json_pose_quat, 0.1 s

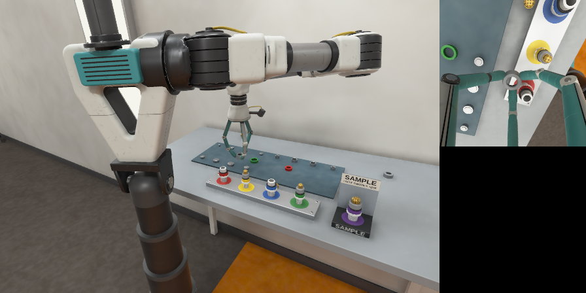R 324 -225 121, -2 1 -100, -81 58 2, 25, tips 0 -20 198, 15 10 198, -16 9 198. Base. Camera -524 -319 561, 89 18 -42, 16 -98 -8
{"arm": {"position": [0.324, -0.225, 0.121], "rotation": [0.005, 0.457, -0.889, -0.008], "gripper": 0.025, "thumb": [0.000, -0.020, 0.198], "index": [0.015, 0.010, 0.198], "middle": [-0.016, 0.009, 0.198]}, "base": [0.000, 0.000, 0.000]}

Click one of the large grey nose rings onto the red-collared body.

{"arm": {"position": [0.302, -0.174, 0.118], "rotation": [0.004, 0.457, -0.889, -0.011], "gripper": 0.010, "thumb": [0.000, 0.003, 0.190], "index": [-0.014, -0.009, 0.184], "middle": [0.013, -0.010, 0.184]}}
